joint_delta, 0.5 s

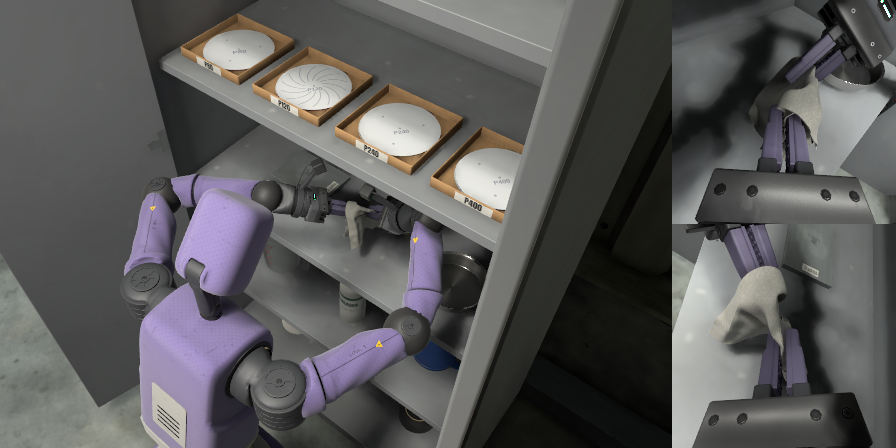R joints 106 29 -72 62 -58 68 -89, 530 -23 121, 16 80 -57, 82 21 53, 4. L joints 107 50 -88 111 60 -25 -145, 506 24 118, 65 -70 -31, -73 -68 0, 3. Torso joints 132. Camera -225 -531 1110, 51 42 -75, 63 -78 0

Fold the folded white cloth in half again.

R498509507513502488503496 L500500499498503503497527
